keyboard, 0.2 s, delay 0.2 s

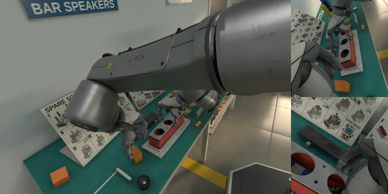R 56 481 597, -5 100 2, -77 -5 64, 56, tips 13 14 134, 25 86 136, 7 86 136, -11 45 62. L -64 347 333, 0 100 0, -30 0 -95, 66, tips 12 -10 134, 26 -92 135, 7 -92 135, -11 -44 71. Base. Camera 565, -5 49 87, 99 11 0

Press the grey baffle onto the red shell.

R> x14
